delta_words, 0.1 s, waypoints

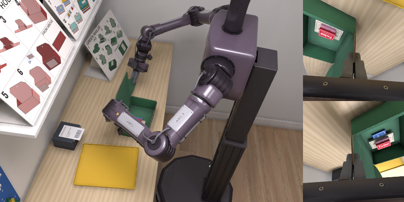R -46 1176 1251, -26 86 -44, 81 -5 -59, 2. L -113 1175 970, -3 86 51, -99 5 -15, 2. Base. Camera 1349, 4 73 68, 100 -5 0

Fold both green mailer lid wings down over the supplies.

R right 7 near 7 tipaway 1 cw 9 tipleft 1 close 2 L right 8 down 1 away 1 ccw 9 tipleft 1 close 2 B500500500
